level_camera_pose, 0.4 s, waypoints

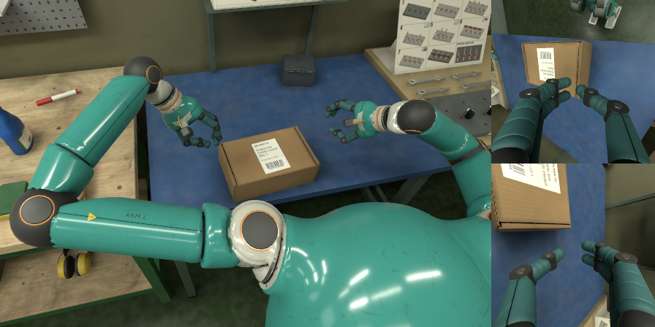R 255 582 621, -48 64 60, -18 -74 65, 26, tips 0 -22 146, 12 21 146, -12 21 147. L -74 566 528, 49 87 9, -83 49 -26, 6, tips 0 13 145, 12 -11 147, -12 -11 147. Base. Camera 1608, 2 78 63, 100 -3 0
R564646405452564560482426565026t500500500i500500500m500500500 L481642382549587509417549474006t500500500i500500500m500500500 B500500500

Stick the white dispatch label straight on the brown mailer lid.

R564646405452564560481426564025m500499500 L481642382549587509417549474007i500500499m500500499 B501500500
